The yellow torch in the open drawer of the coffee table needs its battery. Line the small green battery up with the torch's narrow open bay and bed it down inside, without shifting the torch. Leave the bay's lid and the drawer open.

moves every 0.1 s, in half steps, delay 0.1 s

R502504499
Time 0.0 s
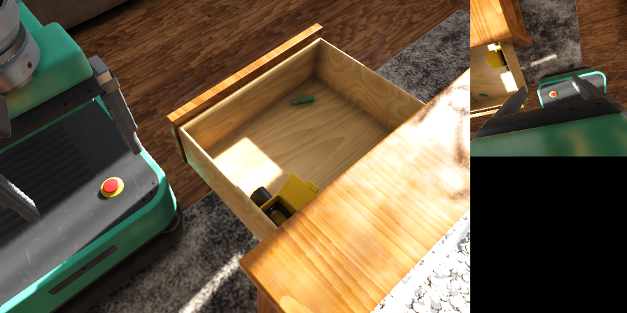C556 R457580298500600500422500437110e392464336

R504504500
R509506504500498500500
R519508511500496500500
R529512517500492500495
R542516526500490500500
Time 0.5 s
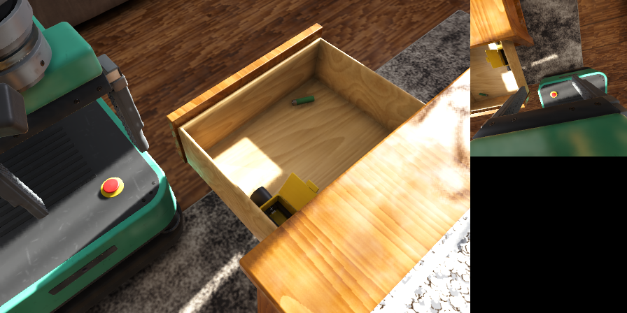C556 R461581300500600500424500435105e394465335

R554520531500488500496
R564522537500486500500
R569528544502484499496
R572536549502482499500
R576542553502480499497
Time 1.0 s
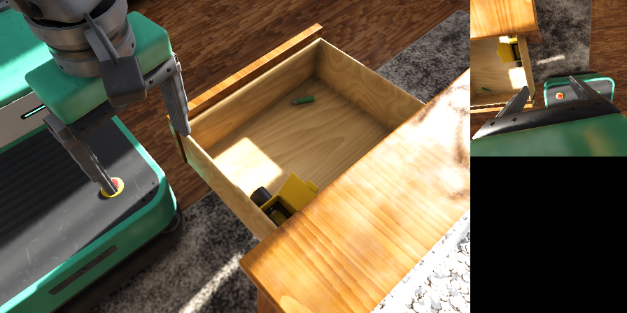C556 R475586310500600500432500427097e406467332

R576546553502480499500
R575546552501480497496
R572548549501480497500
R569548548501480497497
R565548544500482500500
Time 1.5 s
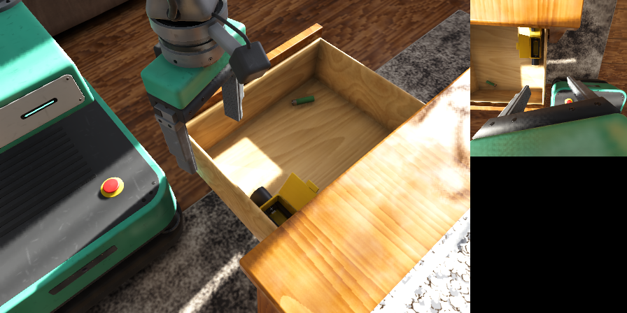C556 R493597322500600500445500416087e423474332

R558544540500484500500
R551540535502486499500
R541534528501488497500
R531526522501492497500
R522518513501494497497
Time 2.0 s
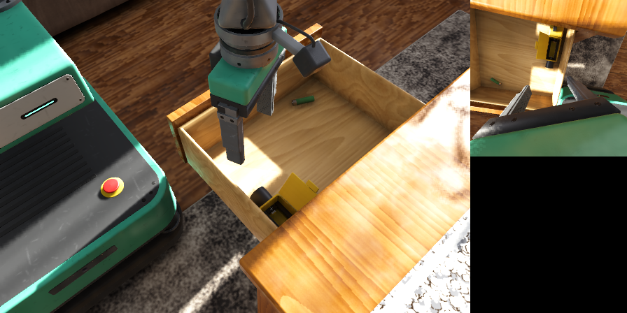C556 R504606330500600500455500411087e434481334

R514510506502498499497
R505506502
R503504501500500500497
hold
hold
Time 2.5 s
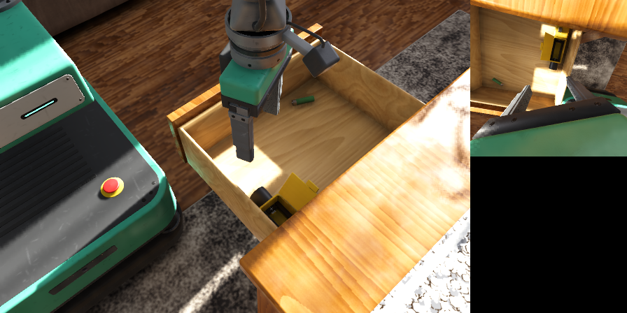C556 R505607331500600500456500410084e435482334

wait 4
R502504499
R501506497
hold
R502504499
hold
hold
R505502506500498500500
R511504512500496500500
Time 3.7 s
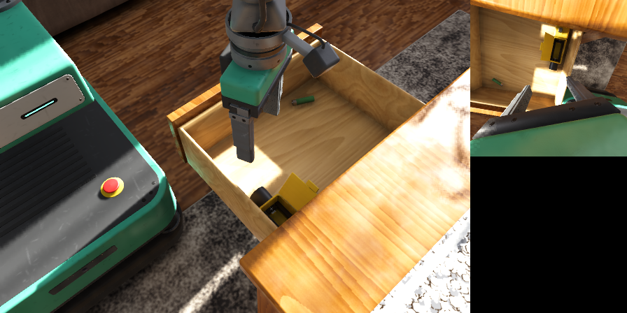C556 R505607331500600500456500410084e436482334

R520504526500492500500
R531504538500490500500
R539506554500486500500
R546508564500484500500
R549514574500480500500
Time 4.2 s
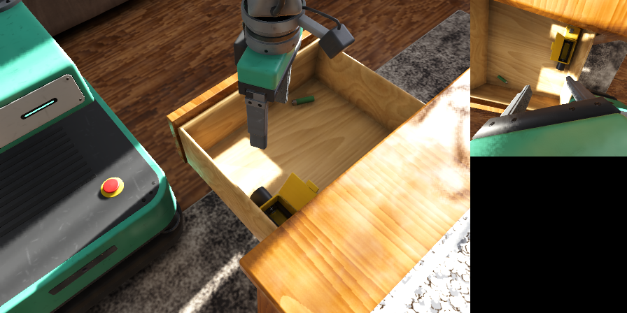C556 R511608340500600500463500407084e441486339

R551518579502478499500
R551524584502474499500
R549524583502474499497
R544530579500472500500
R543536572502472499500
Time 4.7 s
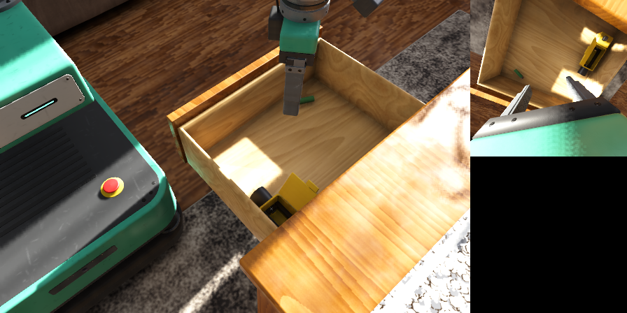C556 R523612360499600500483500402084e449496347

R539544563502472499500
R532550555502474499500
R526552543501474497500
R520554535501476497500
R516554523501478497500
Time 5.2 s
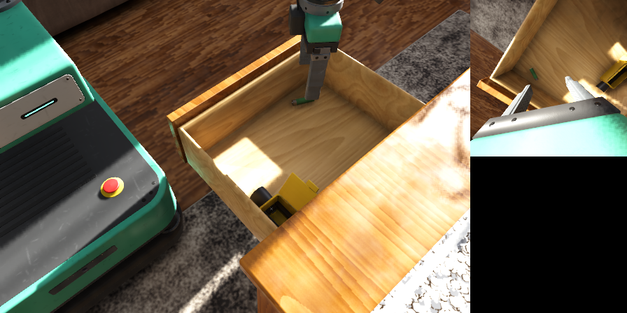C556 R531622374499600500505500400081e456509354

R512552519502480499500
R508548512500484500500
R505538506500488500500
R504530503500492500500
R502520499502494499500
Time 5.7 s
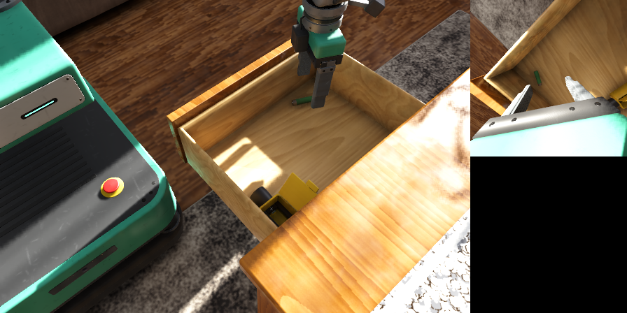C556 R533633377499600500519500402081e459517356

R502512499
hold
hold
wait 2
R503506501
R503508501
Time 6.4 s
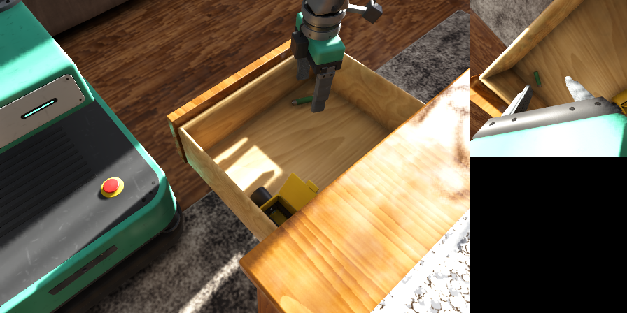C556 R533635377500600500521500402081e459517356

R502512499
R502514499
R502514499
R503514501
R503514501
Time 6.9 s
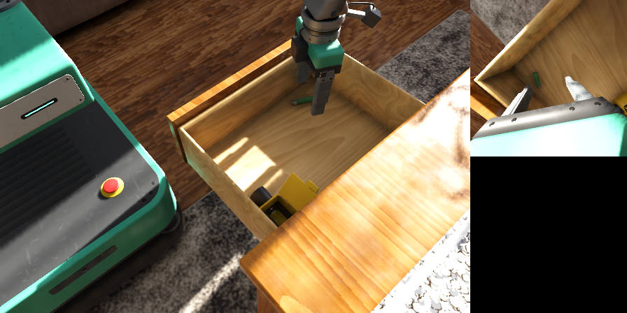C556 R533637377500600500521500402081e460519356

R503516501
R503516501
R503516501
R501516502
R501516502
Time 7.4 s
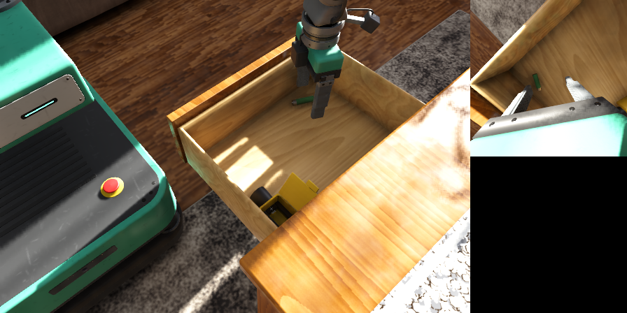C556 R533640377500600500521500402081e460522356

R501516502
R501516502
R500516500
R502516499
R502516499
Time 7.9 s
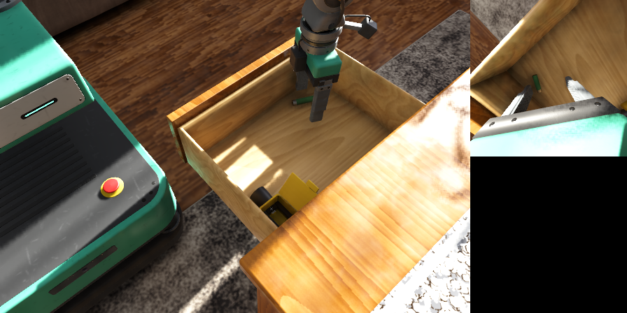C556 R533644378500600500521500402081e461524356

R503516501
R501514502
R503514501
R503516501
R502516499
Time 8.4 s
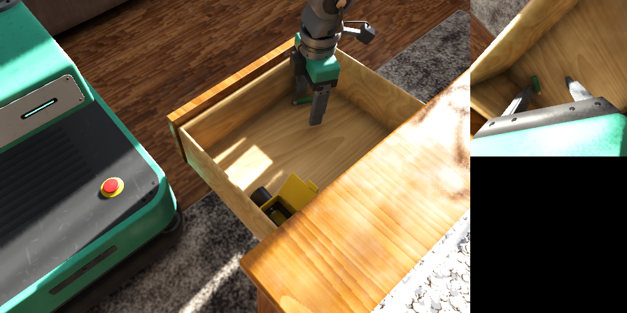C556 R533647378500600500521500402081e461527357

R500516500
R503514501
R501516502
R501514502
R500512500
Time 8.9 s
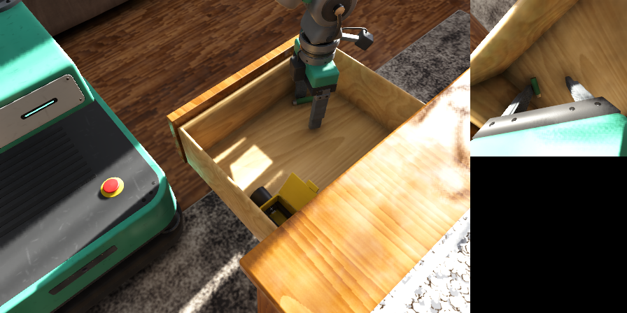C556 R533650378500600500521500402081e462529357

hold
hold
hold
R503502501500500500497
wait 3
R502504499500500500497
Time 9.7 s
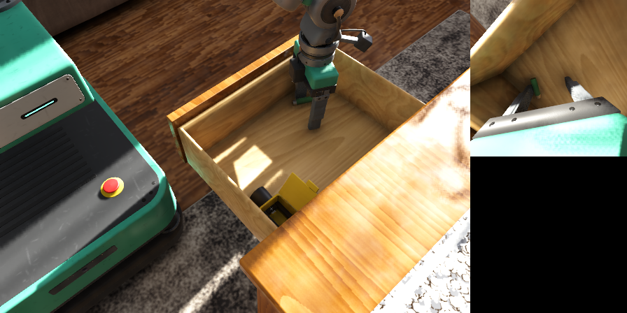C556 R533650378500600500521500402078e462529357

hold
R502504499500500500497
hold
R500502500500500500497
hold
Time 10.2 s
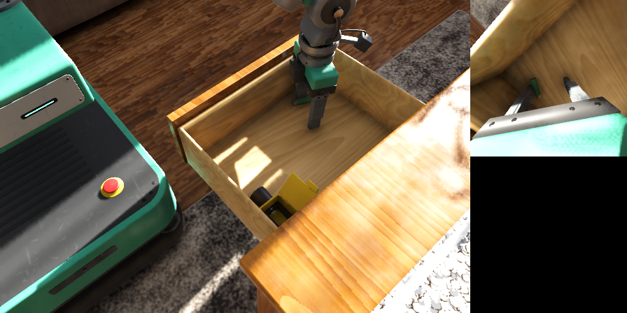C556 R533650378500600500521500402069e462529357

R501502502500500500497
R503504501
R502504499500500500497
hold
R502502499501500502497
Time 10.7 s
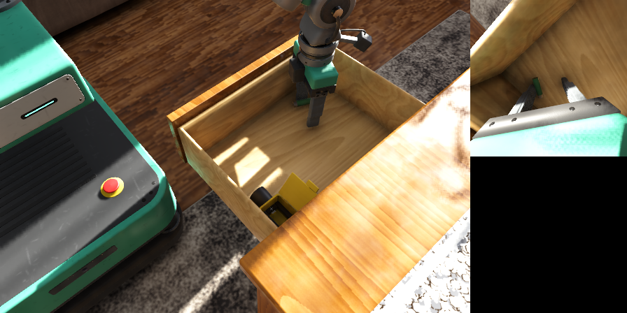C556 R533650378500600500521500402063e462529357

hold
R503502501500500500497
hold
R500504500500500500497
R500504500
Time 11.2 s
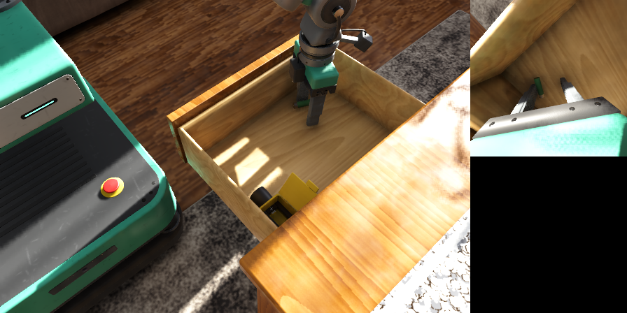C556 R533650378500600500521500402054e462529357

R502504499500500500497
hold
R503502501500500500497
hold
R500502500500500500497
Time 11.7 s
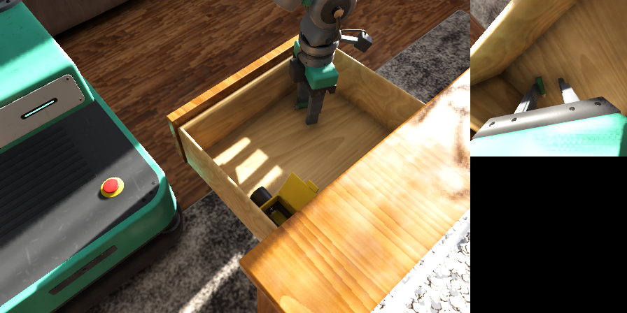C556 R533650378500600500521500402048e462529357

hold
R502504499500500500497
hold
R503504501500500500497
hold
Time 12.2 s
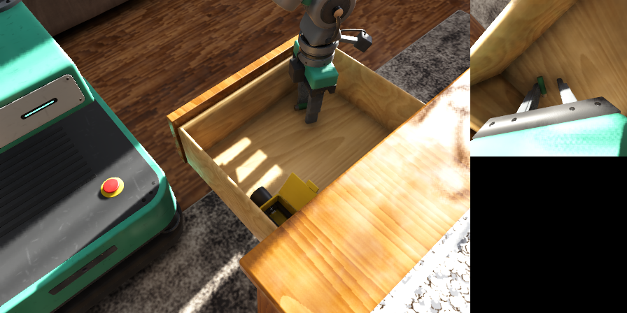C556 R533650378500600500521500402039e462529357

R500502500500500500497
hold
R502502499501500502497
hold
R503504501500500500497
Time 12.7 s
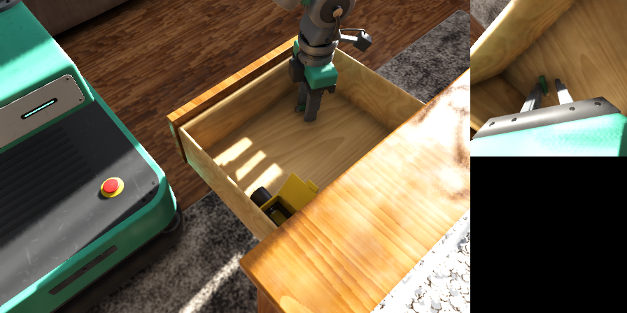C556 R533650378500600500521500402033e462530357

hold
R500504500502500499497
R502502499
R502502499500500500497
hold
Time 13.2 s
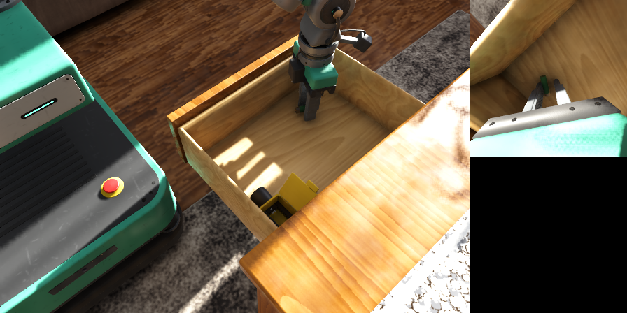C556 R533650378500600501521500402024e462529357

R500504500500500500497
hold
R502502499500500500497
hold
R503502501500500500497
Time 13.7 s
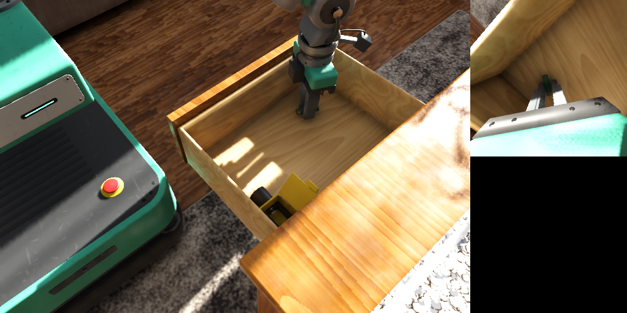C556 R533650378500600500521500402018e462529357

hold
R500504500501500502497
hold
R502504499500500500497
hold
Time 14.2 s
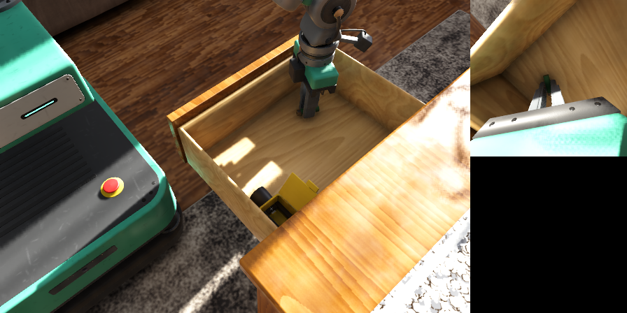C556 R533650378500600500521500402013e462529357

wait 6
R503502501
R502498499500502500500
R502490499500504500500
R501482497500506500500
R502476495500508500500
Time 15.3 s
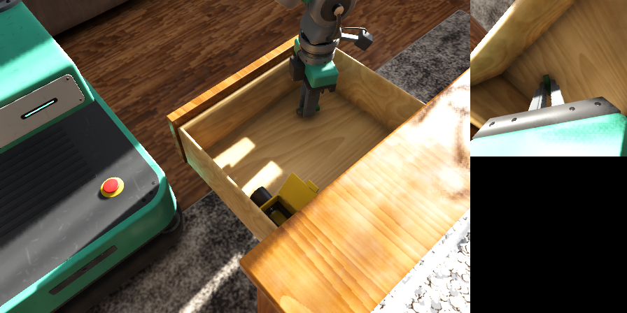C556 R533648378500600500519500402012e461527357

R500470491500512500500
R500464487500514500500
R498460483499516498500
R498458479499518498500
R495456473499520498500
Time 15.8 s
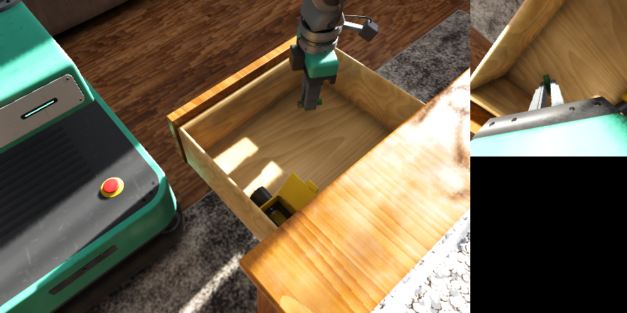C556 R532639375502600500507499400012e459519355

R493456463500520500500
R488454454499522498500
R487456444499524498500
R485458438499526498500
R482464429500526500500
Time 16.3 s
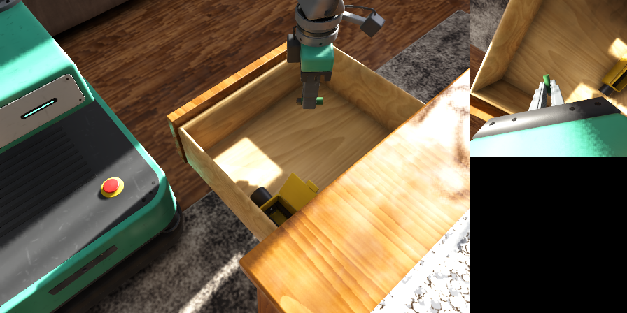C556 R529628363503600499488499401012e455506349

R482466424499528498500
R478474417499528498500
R476478413497528499500
R475486412497528499500
R474492412499528498500
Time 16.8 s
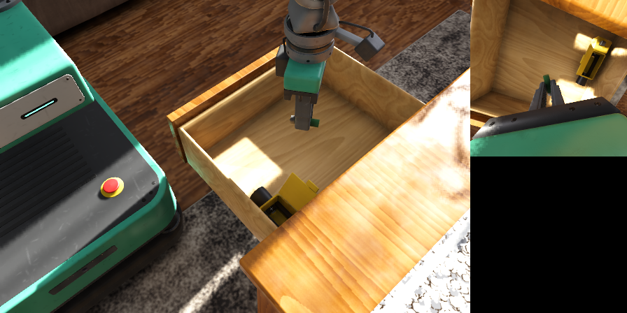C556 R524621343505600497465499406012e450497341

R475500416499528498500
R479504419499528498500
R480514425497528499500
R483518430499526498500
R485526440499524498500
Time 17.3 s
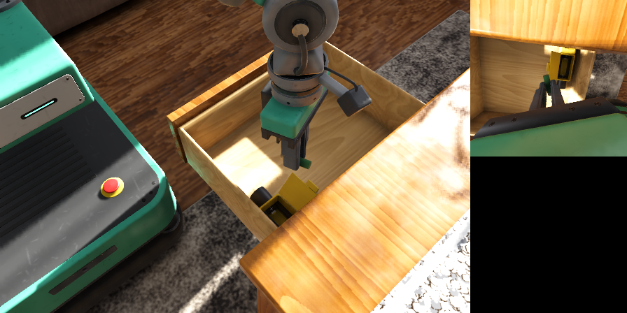C556 R518622325506600495445499417012e447494333

R489528447499524498500
R489532456499522498500
R491532464499522498500
R495534473499520498500
R499534480499518498500
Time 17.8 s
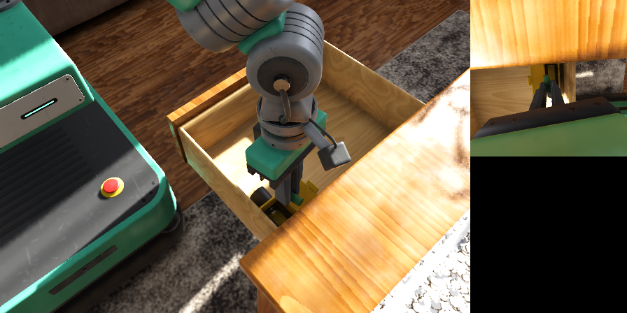C556 R516629314506600494430500429012e448497328

R499534485499514498500
R501530488499512498500
R503526492499510498500
R503522496499508498500
R504516498499506498500
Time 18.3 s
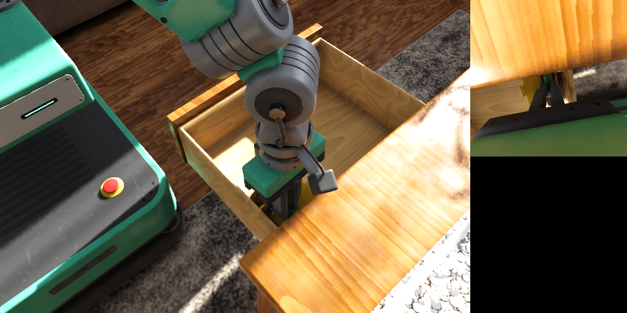C556 R515635312507599492423501436012e451501327

R502512499
hold
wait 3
R502504499
R502506499
R503508501
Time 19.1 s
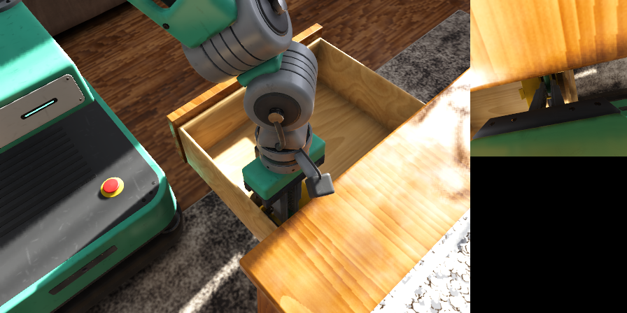C556 R516636312507599492422501437012e451502327

R503510501
R501512502
R500514500
R502516499
R501518497
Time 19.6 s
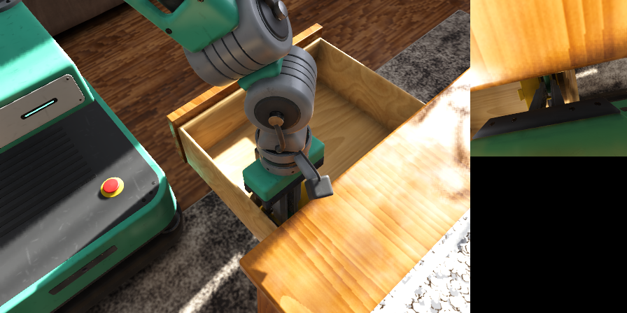C556 R515638312507599492422501437012e452504327

R502518499
R502516499
R502514499
R502516499
R502516499
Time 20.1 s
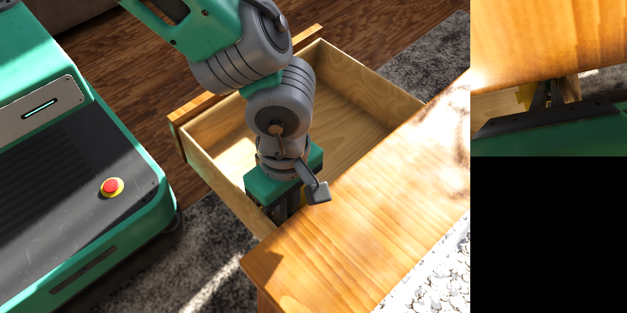C556 R516641312507599492422501437012e453506327

R502516499
R500516500
R500516500
R503514501
R504512500
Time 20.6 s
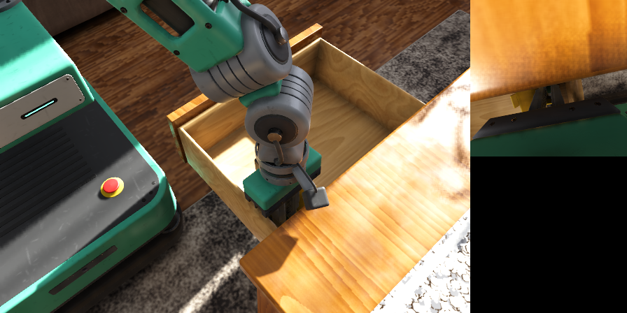C556 R515645312507599492422501437012e454508327

R503512501
R502510499
R502508499
hold
hold
